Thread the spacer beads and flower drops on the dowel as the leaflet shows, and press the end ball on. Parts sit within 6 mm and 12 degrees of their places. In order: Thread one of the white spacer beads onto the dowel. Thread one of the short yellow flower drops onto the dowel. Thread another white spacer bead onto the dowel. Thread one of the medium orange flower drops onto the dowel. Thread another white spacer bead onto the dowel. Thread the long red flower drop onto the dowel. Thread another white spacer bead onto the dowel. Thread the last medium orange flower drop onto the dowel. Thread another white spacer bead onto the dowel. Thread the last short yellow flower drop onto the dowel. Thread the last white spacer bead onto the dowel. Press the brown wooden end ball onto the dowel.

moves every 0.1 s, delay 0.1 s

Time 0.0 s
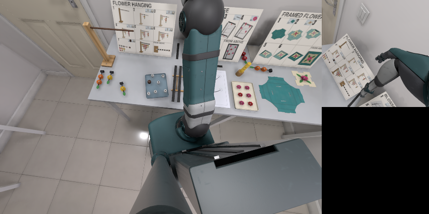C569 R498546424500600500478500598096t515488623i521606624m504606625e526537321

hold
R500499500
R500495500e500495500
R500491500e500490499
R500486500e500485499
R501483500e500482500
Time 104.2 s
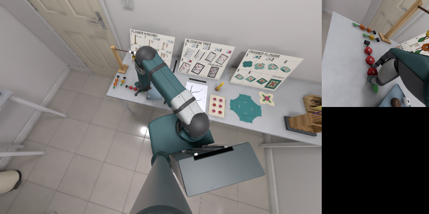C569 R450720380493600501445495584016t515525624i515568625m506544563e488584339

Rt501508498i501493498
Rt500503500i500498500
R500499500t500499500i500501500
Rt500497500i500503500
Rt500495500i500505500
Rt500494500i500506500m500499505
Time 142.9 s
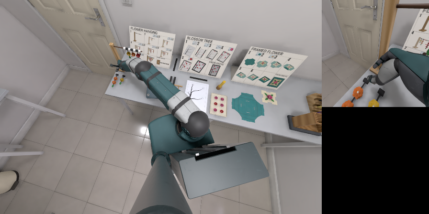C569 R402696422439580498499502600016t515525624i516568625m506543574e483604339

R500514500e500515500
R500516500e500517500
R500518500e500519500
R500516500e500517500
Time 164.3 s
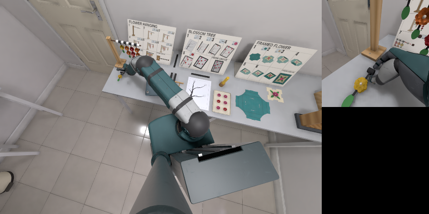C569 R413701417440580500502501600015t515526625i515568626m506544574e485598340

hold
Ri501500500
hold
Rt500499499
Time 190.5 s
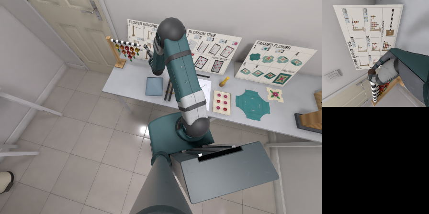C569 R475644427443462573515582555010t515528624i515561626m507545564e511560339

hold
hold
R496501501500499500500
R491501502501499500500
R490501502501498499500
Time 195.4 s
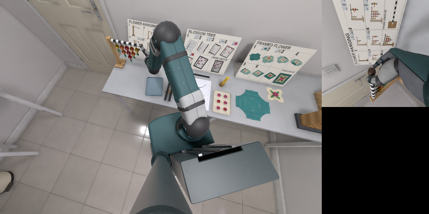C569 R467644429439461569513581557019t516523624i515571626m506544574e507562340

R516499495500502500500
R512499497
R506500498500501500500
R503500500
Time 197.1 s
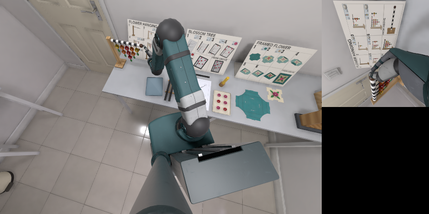C569 R473643427441461571515581556000t516539623i517553624m506544574e510561339

R499500500t500501500i500499500m500500501
R498500500t501507498i501493498m500500498
R496500501t501511496i502489496
R495500501500499500500t499497501i499504501m500500501
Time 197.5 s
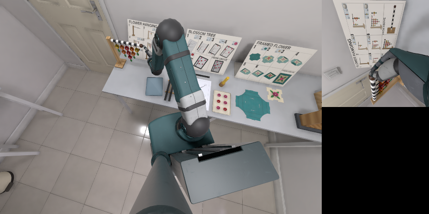C569 R472643427441461571515581556000t516541623i517551624m506544571e509561339

R495500501
R495500501
R494500502t498496501
R494500502500499500500
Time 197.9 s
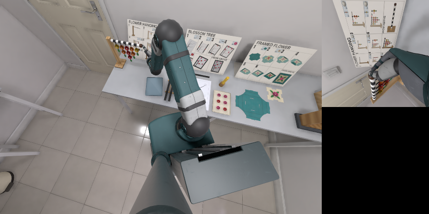C569 R471644428441461571514581557000t518540624i516556625m506544574e509561340

R493499503t495496501
R493499504t494495501
Rt494496501
R493498504t495501500i501497499m500500499
R493498504t495505498i501493497m500500497
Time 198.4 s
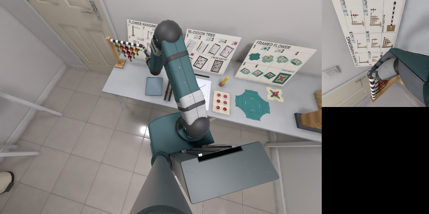C569 R469644428440461570514581557000t521539623i516556625m506544574e508562340

Rt494503499i500495498
Rm500500497
Ri501495499m500500497
R495498505m500500497
R496498505t494501500i501497499
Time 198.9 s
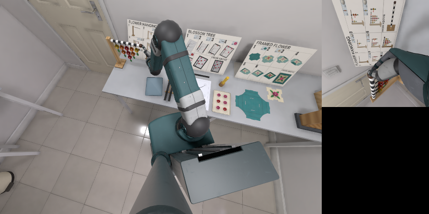C569 R469644427440461570513581557000t522540623i516556625m506544570e508562340

R498498504500500499500t494494501i500504500m500500502
R499498504t494486501i499512500m500499504
Rt494483502i499515501m500500505
R496498503t494481502i499511501m500500502
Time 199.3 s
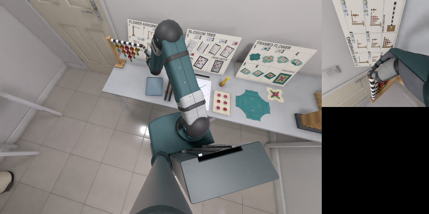C569 R470644428440461570514581556000t520538622i516562625m506543572e508561340

R494498502t492481502m500500502
R494499502500499500500t497494500m500500501
R495499503t500501500
R495500502
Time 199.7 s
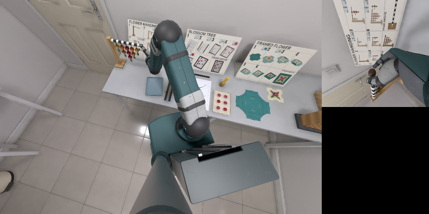C569 R468643429440461570514581557021t514521624i516570626m506543574e508562339

R496500501
R497500500
R498500500500500500500
hold
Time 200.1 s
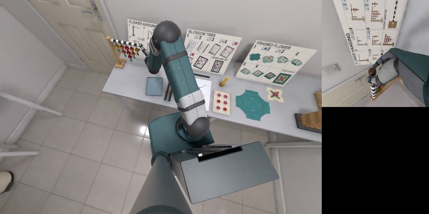C569 R466643429439461569513581557019t515523625i516570626m506543574e507562339

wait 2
Rt500506500i499494500
hold
Rt500506500i500493500
Rt500501500i501493500
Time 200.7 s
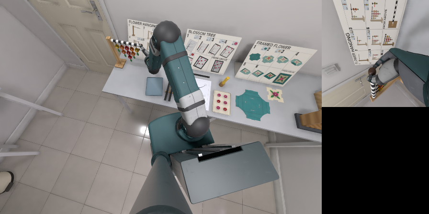C569 R466643429439461569513581557012t515527625i515565626m506543574e507562339

Ri501493500
Rt500504499i500496499
Rt501509498i501493497m500500498
Rt501513497i501491496m500500497
Rt501511497m500500497
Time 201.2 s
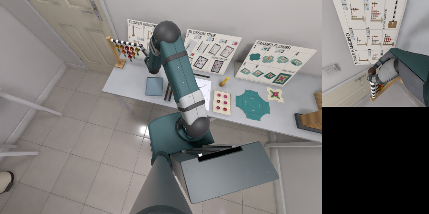C569 R466643429439461569513581557010t515528625i515562626m506544573e507562339

Rt501511497i501490497m500500497
Rm500500497
Ri502490497m500500497
hold
Rm500500497
R502500499
hold
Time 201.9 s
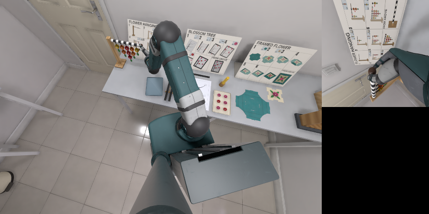C569 R466643429439461569513581557009t515529624i516562626m507544567e507562339

R502500500m500500497
hold
hold
R502500499m500501498
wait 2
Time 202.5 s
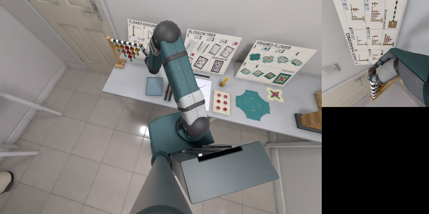C569 R466643429439461569513581557010t515528624i516562626m507545563e508562339

hold
R501500500
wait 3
R502500499t502506499i501494499
R503500499t500501500i500499500
Rt500498500i500502500
R504500499t500496500i500503500
R506500498500501500500t501493499i500509499m500500502
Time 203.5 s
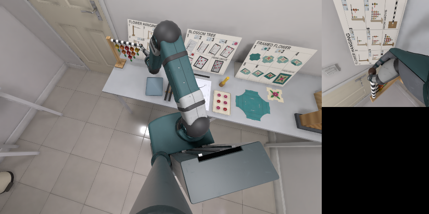C569 R467643429439461569513581557012t514527625i516563626m507545563e508562339

R509500497t501480499i500522499
R517499493500502500500t501486500i500518500m500498507
R524498488500503500500i499510500m500498508
R526495477500503500500t500499500i500501500m500499508
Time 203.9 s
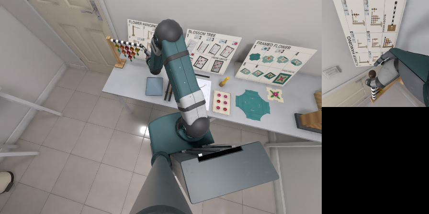C569 R471643427441462571515581556036t515512624i516582626m507544565e509560339

R525491467
R522489461
R519488461m500500501
R516489465
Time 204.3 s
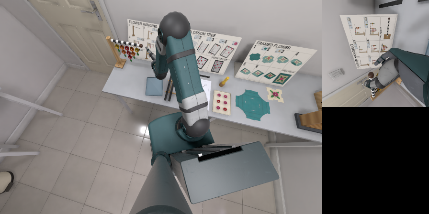C569 R483639412443462573517581556038t515511624i515583626m507543573e514551333

R513491471501500500500
R508494480
R505497488
R502498494500500501500
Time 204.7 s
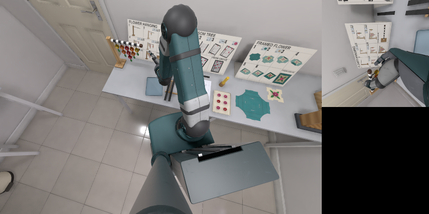C569 R487636401443462573517581556037t515511624i515583626m507543574e515547330

hold
hold
hold
hold
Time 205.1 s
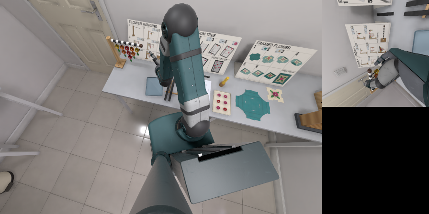C569 R488636400443462573516581556037t515511624i515583626m507543574e516547330

hold
hold
hold
hold
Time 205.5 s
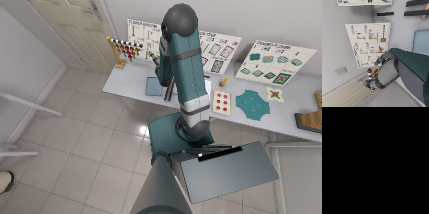C569 R488636400443462573516581556037t515511624i515583626m507543574e516547330

hold
hold
hold
hold
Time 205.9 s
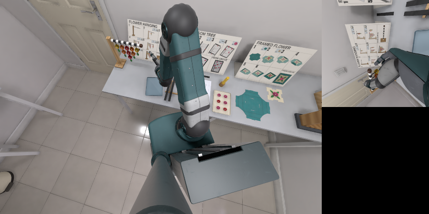C569 R488636400443462573516581556037t515511624i515583626m507543574e516547330

done
